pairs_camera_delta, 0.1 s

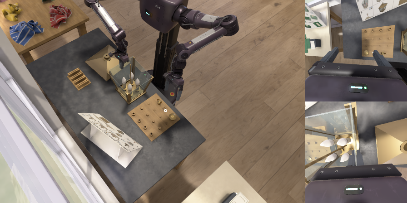R -230 -256 1852, -10 66 74, -64 -61 46, 3. L 120 -49 1548, -15 82 55, -55 -54 64, 110. Base. Camera 1725, 7 -47 -88

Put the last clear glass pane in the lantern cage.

R: position x=+0 y=+1 z=+2 rotation rx=-0.1 ry=+0.0 rz=+0.0 grip=-3 | L: position x=+0 y=+0 z=+0 | base forward=+0 left=+0 turn_left=+0.0
